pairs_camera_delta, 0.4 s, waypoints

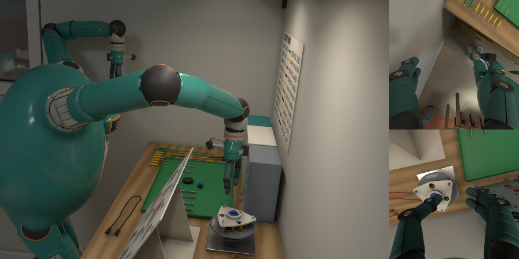R 106 166 1242, -5 95 32, 28 -29 92, 45, tips 0 -32 145, 12 31 147, -12 31 146. L -336 -196 1787, -7 95 31, 34 32 -89, 126, tips 0 75 145, 12 -74 147, -12 -74 147. Base. Camera 691, 7 -95 -31

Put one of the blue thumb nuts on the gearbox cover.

R: position x=-36 y=-40 z=+104 rotation rx=+2.5 ry=-44.3 rz=-14.4 grip=+1 thumb thumb_x=+0 thumb_y=+1 thumb_z=+0 index index_x=+0 index_y=+0 index_z=+0 middle middle_x=+0 middle_y=+0 middle_z=+0 | L: position x=+0 y=+0 z=+0 | base forward=+0 left=+0 turn_left=+0.0
